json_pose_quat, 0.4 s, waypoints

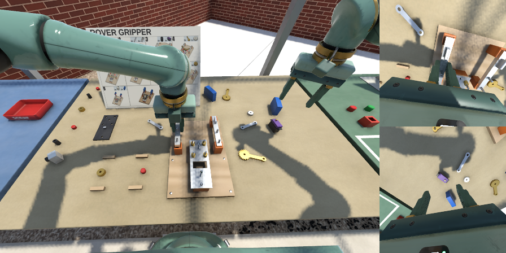R 505 -337 154, 0 0 -100, 50 87 0, 65. L 464 32 71, 0 0 -100, 1 -100 0, 15. Base. Camera 183 -1 430, 62 -1 -78, -2 -100 0
{"right": {"position": [0.505, -0.337, 0.154], "rotation": [0.000, 0.257, 0.966, -0.001], "gripper": 0.065}, "left": {"position": [0.464, 0.032, 0.071], "rotation": [0.002, 1.000, 0.003, -0.002], "gripper": 0.015}, "base": [0.000, 0.000, 0.000]}

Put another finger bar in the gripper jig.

{"right": {"position": [0.504, -0.337, 0.153], "rotation": [0.002, 0.260, 0.966, -0.001]}, "left": {"position": [0.464, 0.032, 0.069], "rotation": [0.002, 1.000, 0.001, -0.002], "gripper": 0.006}}
